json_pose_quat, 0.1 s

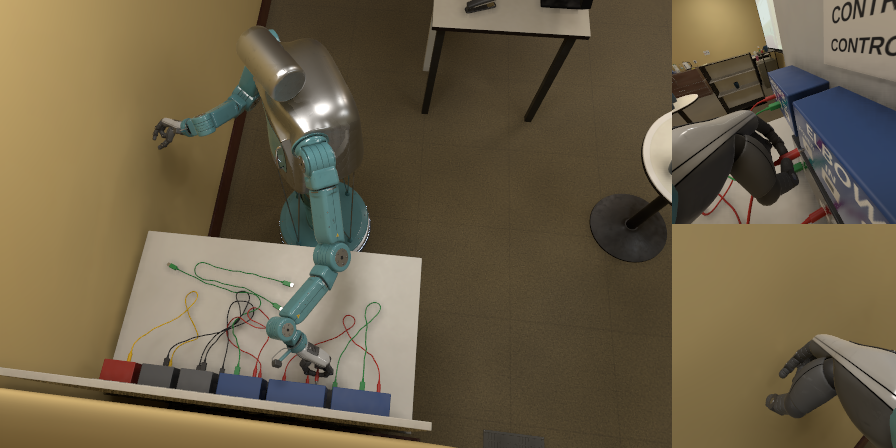R 520 -204 191, 81 14 -57, 17 -98 0, 17, tips 15 25 125, 15 70 125, 6 43 74. L 288 788 154, 22 41 -88, 88 -47 0, 0, tips 18 -35 106, 19 -56 108, 7 -45 62. Base. Camera 234 989 1781, -11 -37 -92, -92 39 -4
{"right": {"position": [0.520, -0.204, 0.191], "rotation": [0.041, -0.883, -0.077, -0.461], "gripper": 0.017, "thumb": [0.015, 0.025, 0.125], "index": [0.015, 0.070, 0.125], "middle": [0.006, 0.043, 0.074]}, "left": {"position": [0.288, 0.788, 0.154], "rotation": [0.125, -0.831, -0.501, -0.206], "gripper": 0.000, "thumb": [0.018, -0.035, 0.106], "index": [0.019, -0.056, 0.108], "middle": [0.007, -0.045, 0.062]}, "base": [0.000, 0.000, 0.000]}

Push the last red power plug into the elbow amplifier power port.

{"right": {"thumb": [0.015, 0.025, 0.124]}, "left": {"position": [0.291, 0.794, 0.155], "rotation": [0.125, -0.830, -0.503, -0.206], "thumb": [0.019, -0.044, 0.102], "index": [0.021, -0.047, 0.103]}}
